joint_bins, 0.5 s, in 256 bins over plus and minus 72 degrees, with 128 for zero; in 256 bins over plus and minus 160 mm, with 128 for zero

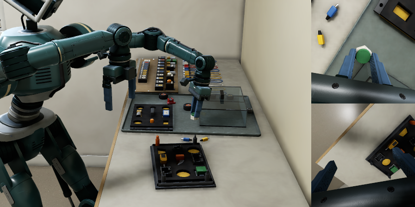R joints 111 22 -92 87 -71 97 -114, 465 -65 268, 0 0 -100, 0 100 0, 110. L joints 90 57 -99 75 101 -85 66, 503 381 76, -10 -13 -99, -76 65 0, 29. Torso joints 353. Base. Camera 1248 -1104 772, -50 79 -37, 85 53 0

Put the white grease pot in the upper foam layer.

128 128 128 128 128 128 128 255 127 166 131 176 122 129 146 3 129 128 128 128
